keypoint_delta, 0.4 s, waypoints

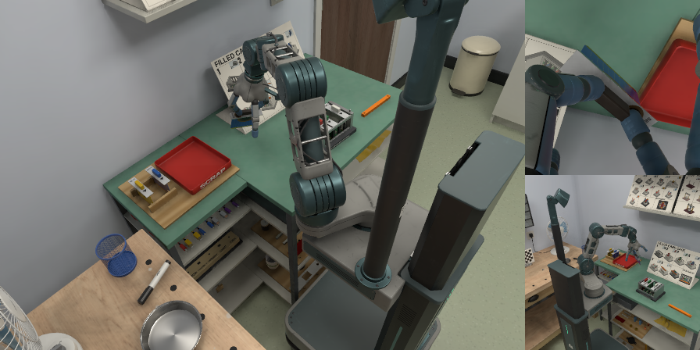R -117 778 1042, -24 94 23, -94 -16 -31, 29, tips 0 -23 157, 98 0 156, 0 25 157, -98 0 156. Base. Camera 1819, -6 72 69, 100 8 0

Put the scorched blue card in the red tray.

R413526477465493498507502483t500523488i500500500m500465478r500500500 B500500500
